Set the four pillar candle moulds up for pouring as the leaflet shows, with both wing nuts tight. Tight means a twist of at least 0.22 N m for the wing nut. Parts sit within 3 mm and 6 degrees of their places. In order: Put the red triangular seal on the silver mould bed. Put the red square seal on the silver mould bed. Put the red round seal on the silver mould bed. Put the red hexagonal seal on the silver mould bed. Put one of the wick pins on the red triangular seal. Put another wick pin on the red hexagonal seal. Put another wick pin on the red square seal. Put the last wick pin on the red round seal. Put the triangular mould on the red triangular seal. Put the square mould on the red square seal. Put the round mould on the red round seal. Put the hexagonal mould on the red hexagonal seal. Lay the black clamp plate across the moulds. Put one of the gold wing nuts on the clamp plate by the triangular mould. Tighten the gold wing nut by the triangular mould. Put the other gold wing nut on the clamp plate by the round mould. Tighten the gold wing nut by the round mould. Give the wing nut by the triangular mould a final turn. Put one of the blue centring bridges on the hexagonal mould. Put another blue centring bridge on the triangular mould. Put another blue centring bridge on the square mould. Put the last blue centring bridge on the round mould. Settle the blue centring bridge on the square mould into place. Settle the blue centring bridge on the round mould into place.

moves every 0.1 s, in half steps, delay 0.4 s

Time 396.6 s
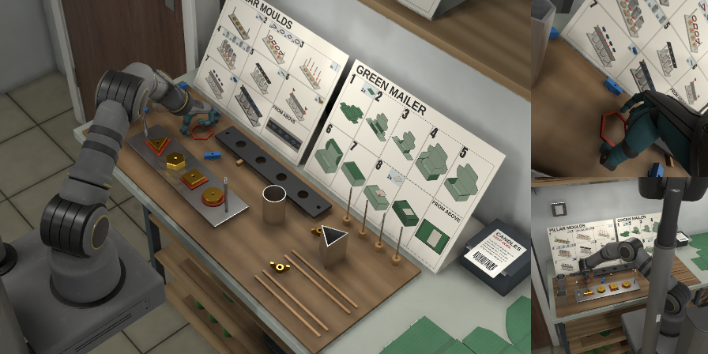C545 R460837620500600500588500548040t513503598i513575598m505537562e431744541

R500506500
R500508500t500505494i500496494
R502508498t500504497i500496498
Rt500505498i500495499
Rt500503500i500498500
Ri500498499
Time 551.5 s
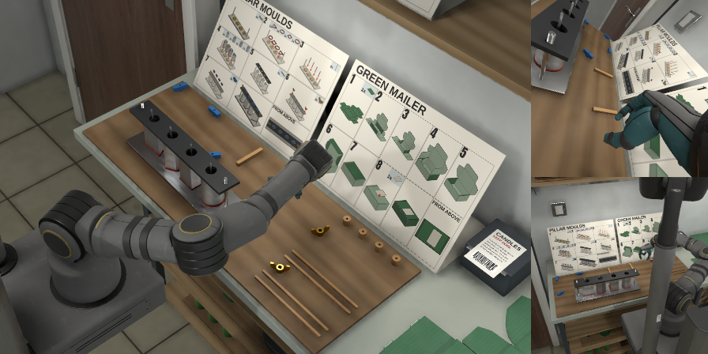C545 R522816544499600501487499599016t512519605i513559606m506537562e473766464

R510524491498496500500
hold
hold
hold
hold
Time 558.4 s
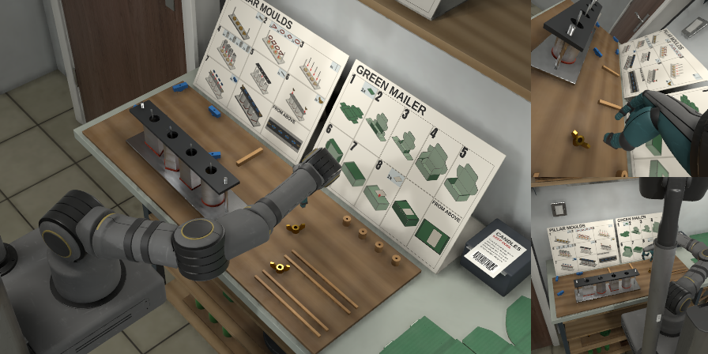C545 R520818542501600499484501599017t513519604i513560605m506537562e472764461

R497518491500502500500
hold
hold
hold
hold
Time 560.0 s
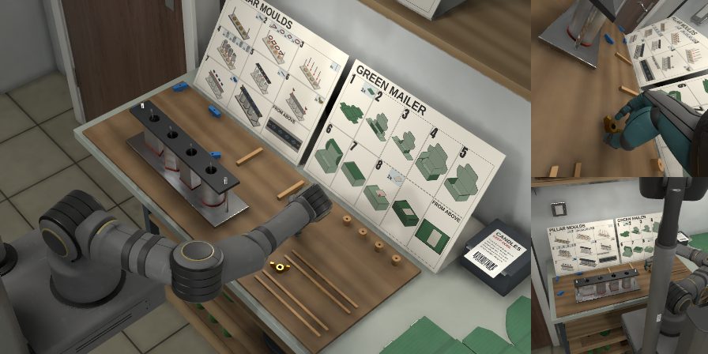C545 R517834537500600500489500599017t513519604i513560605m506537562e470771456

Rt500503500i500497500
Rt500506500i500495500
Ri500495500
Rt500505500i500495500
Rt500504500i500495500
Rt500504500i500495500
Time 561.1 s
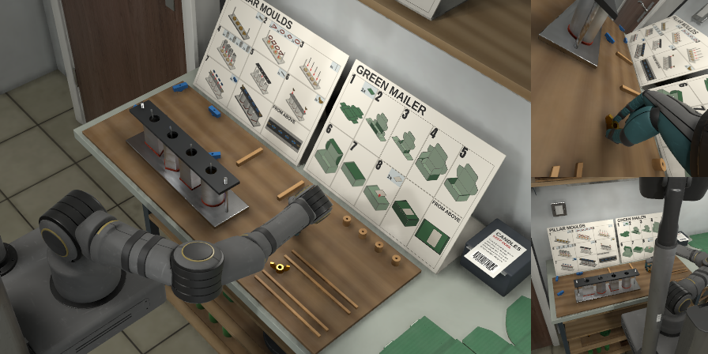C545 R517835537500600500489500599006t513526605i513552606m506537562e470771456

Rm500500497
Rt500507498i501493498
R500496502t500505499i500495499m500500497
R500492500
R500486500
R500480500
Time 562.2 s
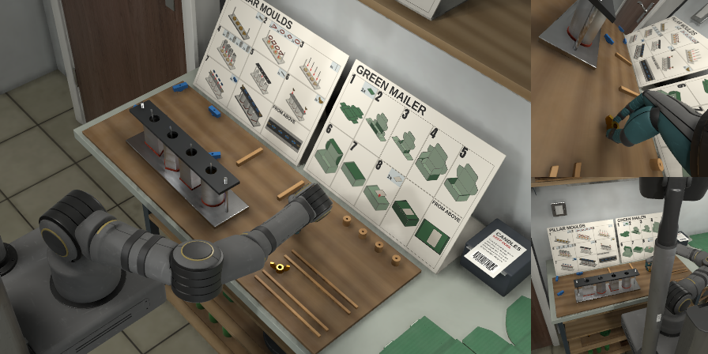C545 R517833537500600500489500599005t512526605i513551606m506537556e470770456

hold
hold
hold
hold
R486490514500504500500
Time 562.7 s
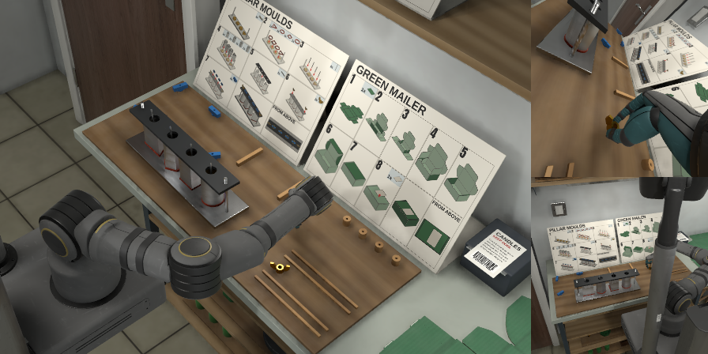C545 R517828537500600500489500599005t512526605i513551606m506537557e470767456

R467478529500508500500
R441462549500516500500e490456498
R423450564500522500500
R408442576500528500500
R399438583500532500500
R395438586502534500500t501507498i501493498m500500499
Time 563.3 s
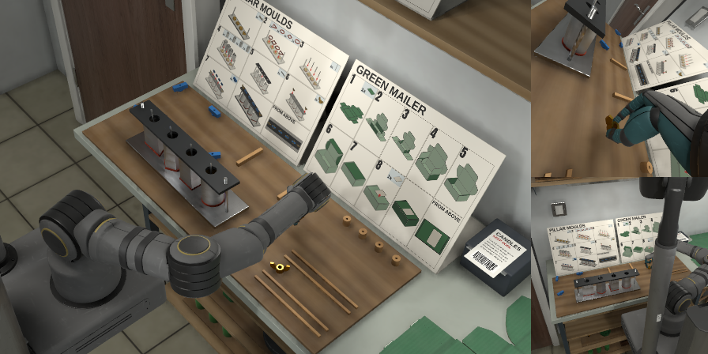C545 R515826540500600500492500600005t512526605i513551606m506537557e469764455

R390440587502538500500t501508498i501492498e455372564
R388446589502540502500t501509498i501491498m500500498e437364585
R386452591502544502500t501509498i501490497m500500498e415360608
R385458593502546502500m500500498
R385462593500548500500m500500498
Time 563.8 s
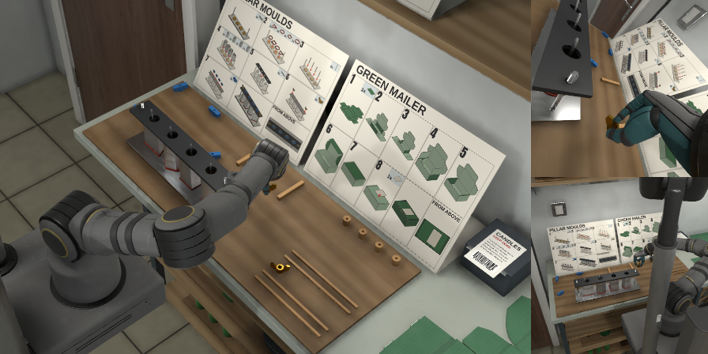C545 R497815555501600500512500599005t513527604i513551606m506537557e464743462

R385466593500548500500
R385466595502548498500
R387464595504550499500e405468594
R387462597504548499500e447492576
R385464597504548499500e484510574
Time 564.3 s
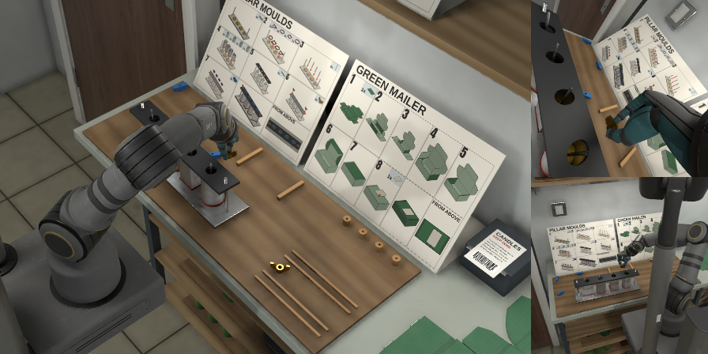C545 R475806573500600499541501591005t512526605i513550606m506537554e443718486

R385468597502546498500
R383472596502544498500
R385476595502540498500
R392496588502534498500
R402516577500528498500
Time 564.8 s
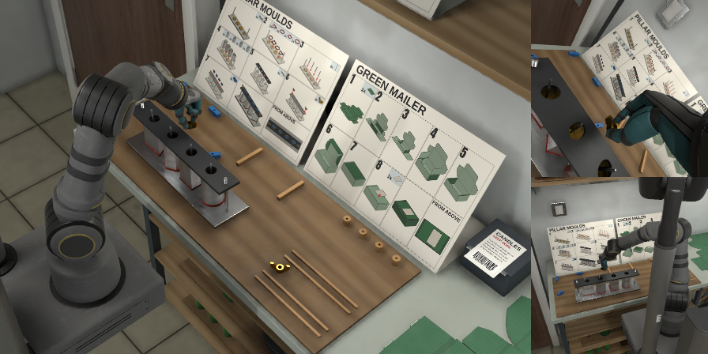C545 R452800591500600499568500574005t512526605i513550606m506537553e433716503

R424534558500520500500
R445538542500514500500
R470528523
hold
Rt501508498i501493498
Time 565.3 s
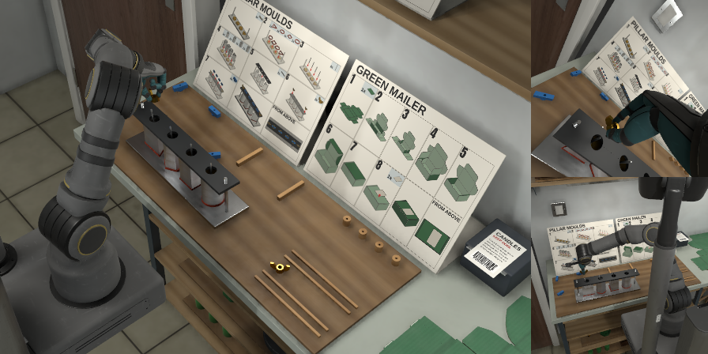C545 R431798609501600500584499555005t512526605i513550606m506537553e432725523

R500502500t502506498i501496498m500500501
Rt501506499m499500502
hold
Rm500500502
R503500496
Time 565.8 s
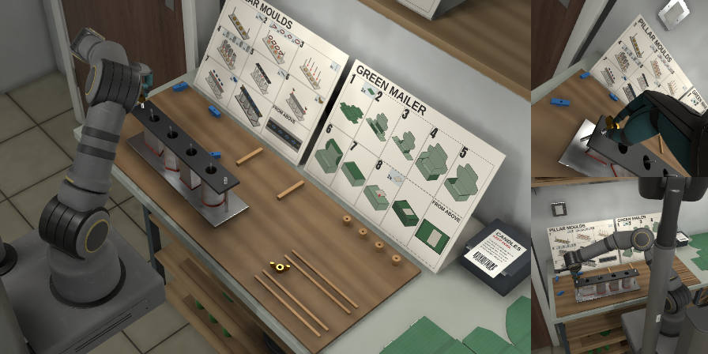C545 R426803613501600500586499551005t513526605i513550606m506537553e430729529

R505502497502498500500
R505506497
R503508496
R502508498500500500500
R500508498
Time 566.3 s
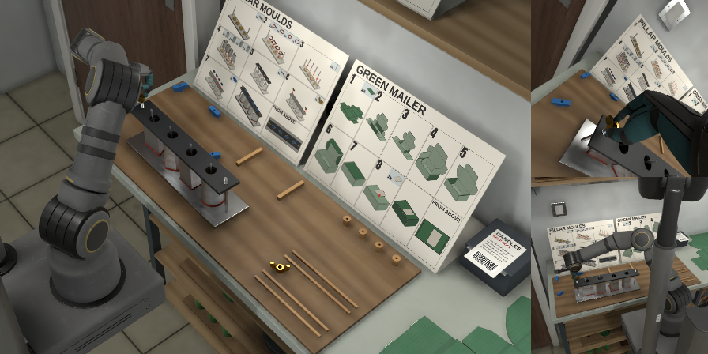C545 R426803613501600500586499551005t513527605i513552605m506537556e431729528

R500508498
R500508498
R502510498
R502510498
R502508498e507508505
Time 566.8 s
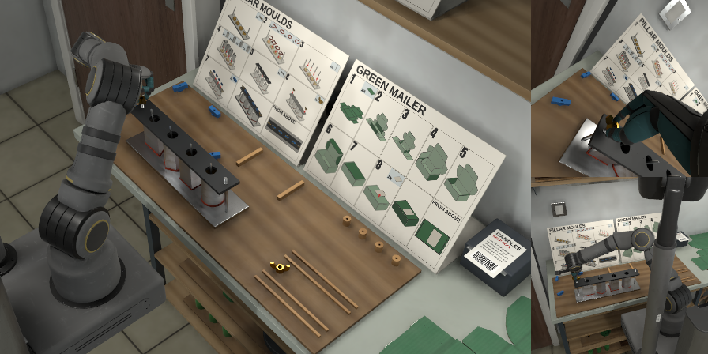C545 R426805613501600500586499551005t513527605i513552605m506537556e431729529

R502506498
R502506498
hold
hold
hold
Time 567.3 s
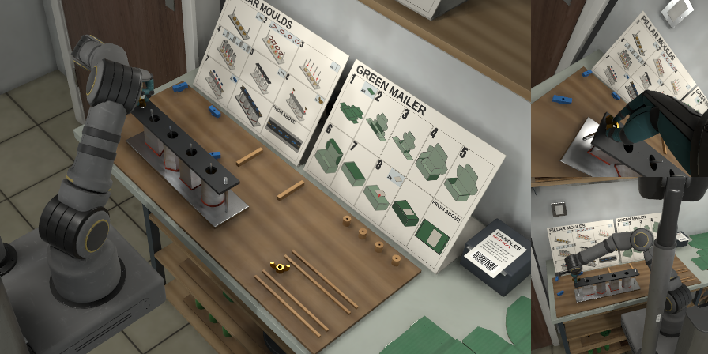C545 R426807613501600500586499551005t513527605i513552605m506537556e431730529

hold
R502500500
Rt500503499i500497499
Rt501500500i500500501
R502500498t500499500i500501500
Rt500498500i500502500
Rt500498500i500502499
Rt500497500i500503500
Rt500492500i500508500m500500502
Rt500487499i500513500m500499504
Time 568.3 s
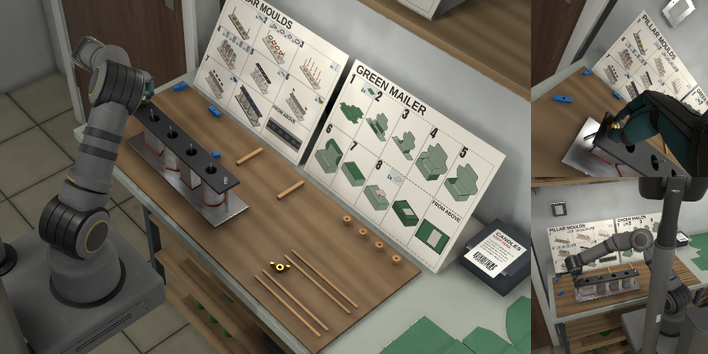C545 R426808613501600500586499551007t513525605i513553606m506537556e432730530

Rt500484499i500517500
Rt500482499i500518500m499500504
Rt500486500
hold
Rm500500501
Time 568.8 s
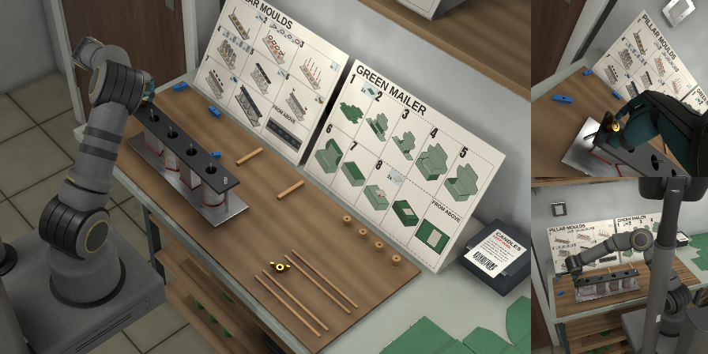C545 R426808613501600500586499551025t513513605i513566605m506536559e432730530

hold
R500498498
R499498496
R495498495
R491496492500500502500
R487496490
R486496488
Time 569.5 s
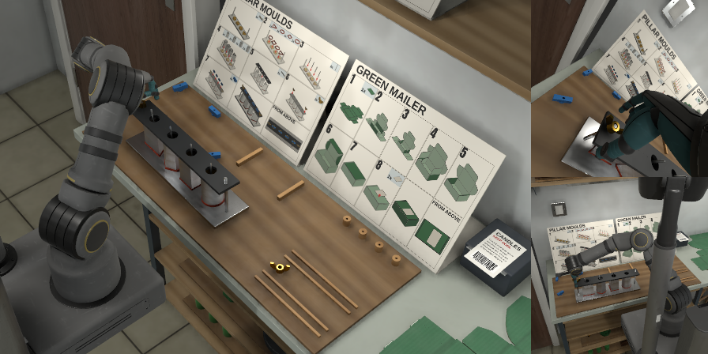C545 R426808613501600500586499551046t513499605i513578605m505537562e432730530

R486498488500500502500
R486496488
R488496486
R495496481
R498498475
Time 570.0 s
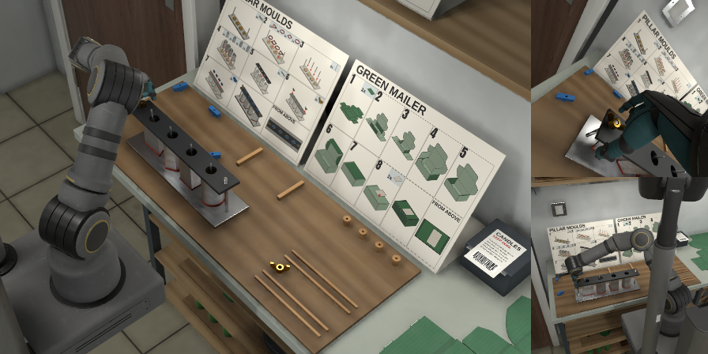C545 R424807611501600500586500551046t513499605i513578605m505537562e431729529

R501500472
R496500473
R492500474
R485498479
R480498485
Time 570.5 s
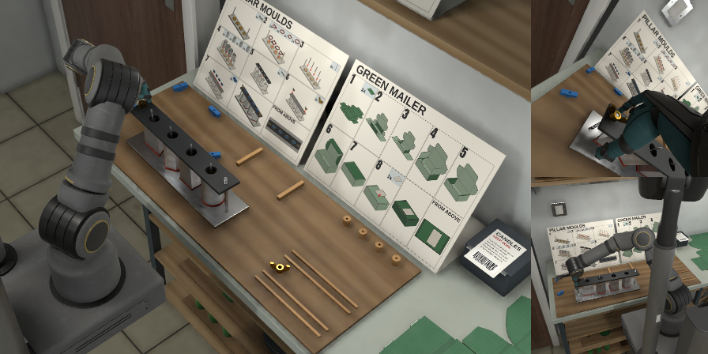C545 R422807608500600500586500551046t513499605i513578605m505537562e430727526

R477498490i499498500
R474498496
R473498502i499495501
R474500508
R477500515i501494501
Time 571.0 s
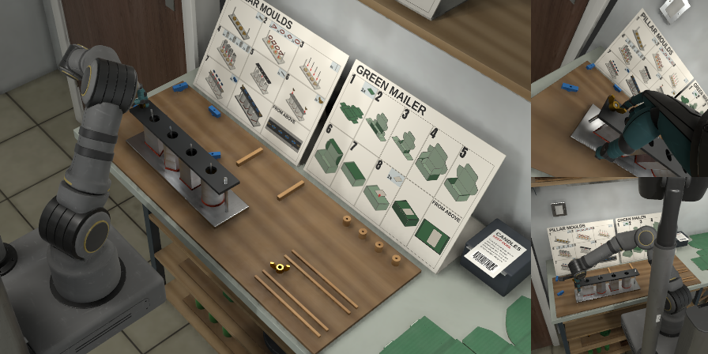C545 R419807604500600500586500551048t513499605i513582605m505537562e429725525

R483500519i502494501
R488500524i504493502
R495500528
R504500527
R512500526i503499500
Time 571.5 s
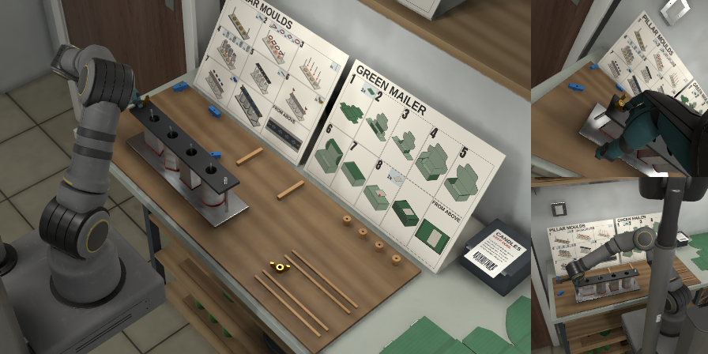C545 R415807605500600500586500551047t513499605i510581605m505537562e428727527

R519500521i502502500
R524500516i502504499
R527500510i501505499
R530500503i500506499
R529500497i500507499
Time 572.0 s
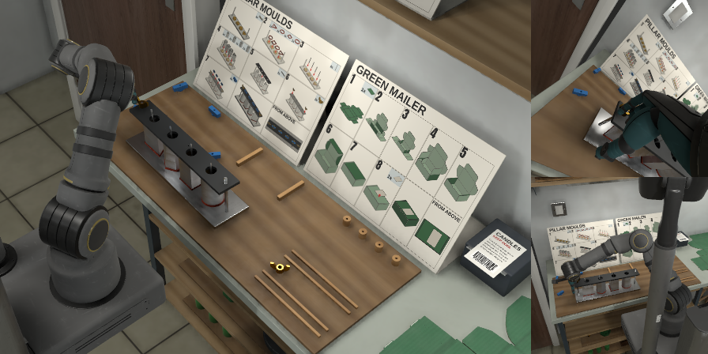C545 R415807610500600500586500551043t513499605i513573606m505537562e427729530

R528500490i499507499
R525500484i499507499e514492486
R520500477i498506499
R514500474
R507500473i497503499
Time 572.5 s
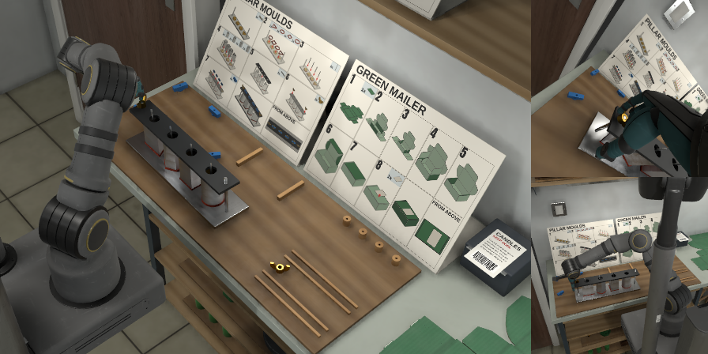C545 R419807611500600500586500551044t513499605i515576606m505537562e429729529

R498498473
R492498474
R488498476i498498500
R483498481i498497500
R478498486i498495501
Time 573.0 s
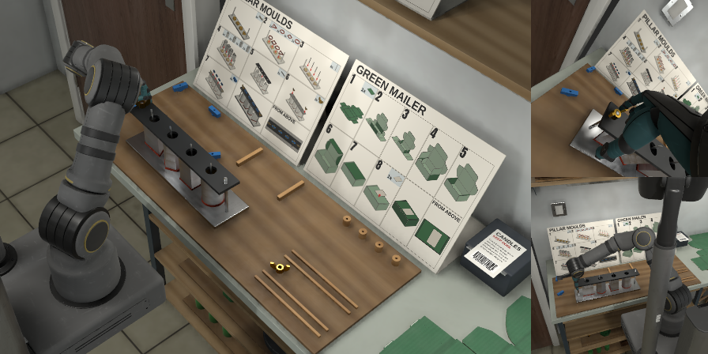C545 R422807607500600500586500552048t513499605i514583605m505537562e430727526

R475500494i499494501
R474500500
R475500506i500493501
R477498515i501493501
R481498519i502493502
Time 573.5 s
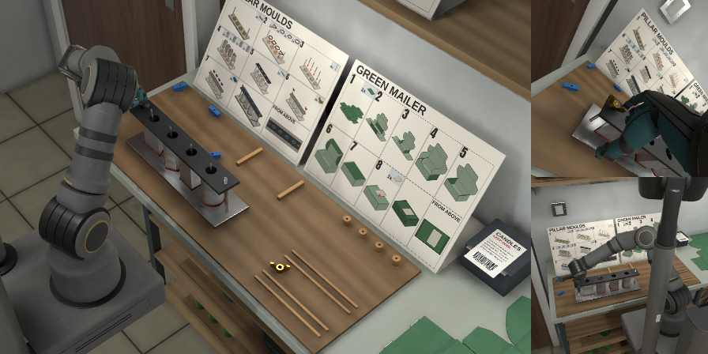C545 R419807604500600500586500551048t513499605i511584604m505537562e429725525

R488498524
R493500527i503495501
R502500527i503496501
R508500526
R515500523i503501500
